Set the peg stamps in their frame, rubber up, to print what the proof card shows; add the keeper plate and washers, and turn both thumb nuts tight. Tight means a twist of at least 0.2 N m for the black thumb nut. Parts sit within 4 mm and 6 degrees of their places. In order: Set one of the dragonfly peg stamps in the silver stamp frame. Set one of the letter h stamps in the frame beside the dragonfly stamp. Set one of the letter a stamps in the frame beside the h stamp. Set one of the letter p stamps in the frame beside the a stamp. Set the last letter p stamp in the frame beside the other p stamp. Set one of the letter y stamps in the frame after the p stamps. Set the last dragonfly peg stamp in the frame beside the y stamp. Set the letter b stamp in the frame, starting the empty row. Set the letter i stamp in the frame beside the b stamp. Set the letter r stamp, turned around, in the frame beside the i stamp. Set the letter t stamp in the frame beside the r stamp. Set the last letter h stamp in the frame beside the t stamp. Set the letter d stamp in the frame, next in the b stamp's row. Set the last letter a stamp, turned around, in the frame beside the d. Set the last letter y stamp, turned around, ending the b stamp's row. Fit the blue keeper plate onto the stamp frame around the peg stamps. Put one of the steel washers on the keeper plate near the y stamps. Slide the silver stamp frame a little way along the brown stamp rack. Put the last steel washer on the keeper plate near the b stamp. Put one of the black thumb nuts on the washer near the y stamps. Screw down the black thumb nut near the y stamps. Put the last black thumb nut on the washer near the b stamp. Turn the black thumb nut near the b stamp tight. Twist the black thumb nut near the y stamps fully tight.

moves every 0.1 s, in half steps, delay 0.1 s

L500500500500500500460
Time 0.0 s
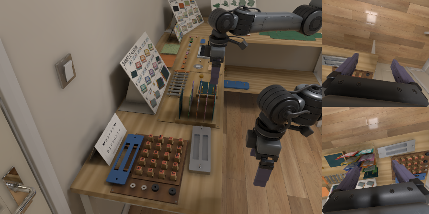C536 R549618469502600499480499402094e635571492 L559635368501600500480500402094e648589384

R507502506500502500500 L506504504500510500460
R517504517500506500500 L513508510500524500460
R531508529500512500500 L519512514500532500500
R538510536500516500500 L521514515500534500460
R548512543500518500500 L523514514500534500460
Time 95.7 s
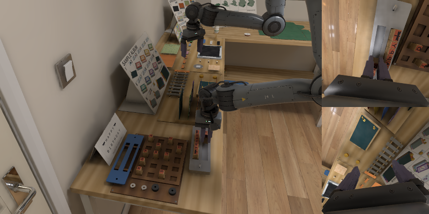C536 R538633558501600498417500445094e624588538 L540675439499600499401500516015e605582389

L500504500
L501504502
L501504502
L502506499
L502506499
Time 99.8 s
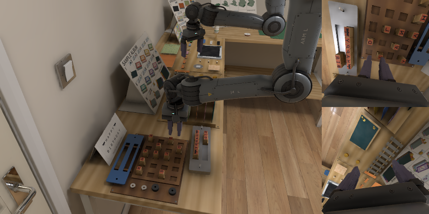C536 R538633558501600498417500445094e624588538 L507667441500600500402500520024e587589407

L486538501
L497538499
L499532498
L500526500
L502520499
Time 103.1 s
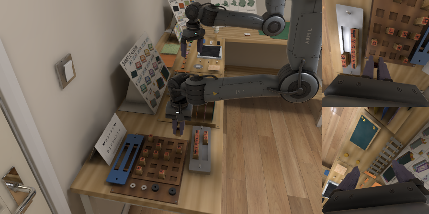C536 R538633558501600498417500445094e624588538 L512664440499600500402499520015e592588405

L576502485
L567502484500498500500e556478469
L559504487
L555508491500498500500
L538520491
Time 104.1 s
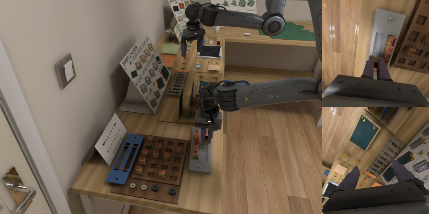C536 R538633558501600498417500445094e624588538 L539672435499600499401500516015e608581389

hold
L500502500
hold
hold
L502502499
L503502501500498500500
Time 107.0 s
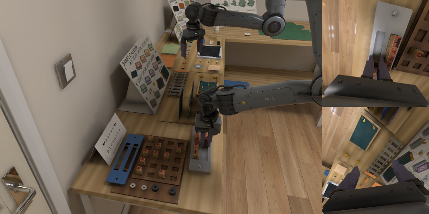C536 R538633558501600498417500445094e624588538 L539677436499600499401500516015e605582389

hold
hold
L501500502500500500500
hold
hold
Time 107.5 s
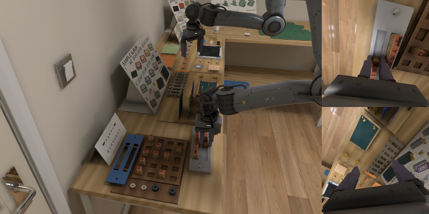C536 R538633558501600498417500445094e624588538 L540677436500600499401500516024e605582389

hold
L500486500
L498468501
L497458499
L491456495
L472464490
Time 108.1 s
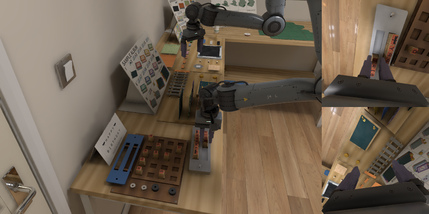C536 R538633558501600498417500445094e624588538 L539671436499600500401499516024e608581390

L450476483500502500500
L433490477
L425500474500502500500
L418502473
L415500470500502500500
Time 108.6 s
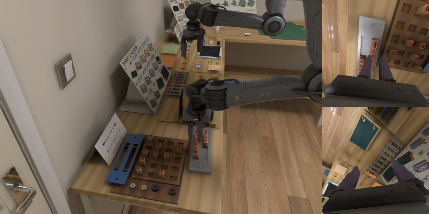C536 R538633558501600498417500445094e624588538 L527666432499600500401499517024e604585400

L412500468
L412500468498502501500
L410500469498504501500
L409498467
L415498470500502500500
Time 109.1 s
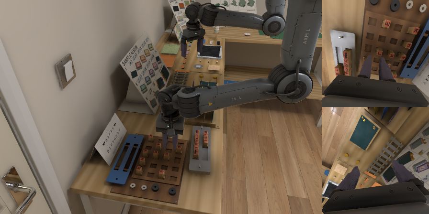C536 R538633558501600498417500445094e624588538 L503666424499600499402499519024e583589406

L422498473e428494503
L428500477
L436506480500502500500
L455522486
L477536490
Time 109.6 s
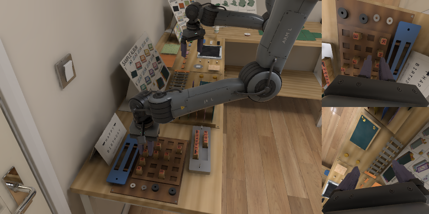C536 R538633558501600498417500445094e624588538 L481667416500600500402500521024e562587406

L493540494
L499536496
L502530499
L502522499
hold
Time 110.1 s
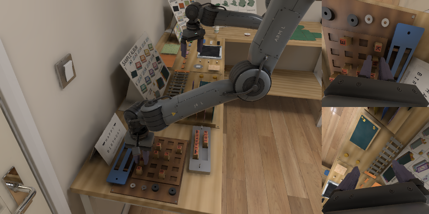C536 R538633558501600498417500445094e624588538 L476677414500600500402500521024e556584403

L500502500
hold
hold
L500500500500500500476
hold
hold
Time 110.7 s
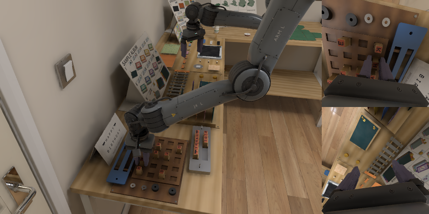C536 R538633558501600498417500445094e624588538 L476678414500600500402500521024e555584403

hold
hold
hold
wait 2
L500484500
L500468500
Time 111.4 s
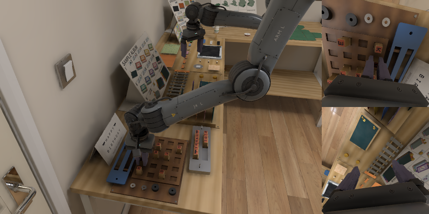C536 R538633558501600498417500445094e624588538 L477678414500600500402500521015e555584403

L500460500
L504458500
L520460503
L540466508500498500500
L560482515
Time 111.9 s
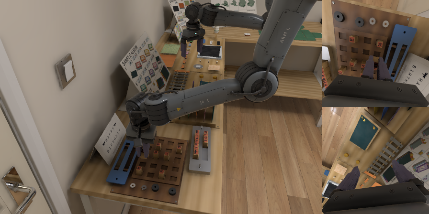C536 R538633558501600498417499445094e624588538 L479666414499600500402499521015e561586404

L574496522
L581502526500498500500
L588504525
L591504524499498498500
L591504524499496498500
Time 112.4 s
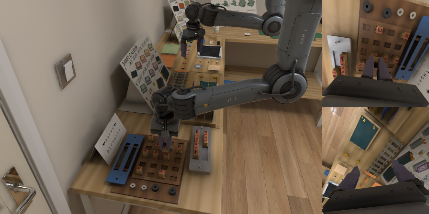C536 R538633558501600498417500445094e624588538 L501665421499600499402499519015e582589406

L590502524
L589500523502498499500e580484485
L584500522e574480481
L578500523500498500500e562478471
L568500518e548478464
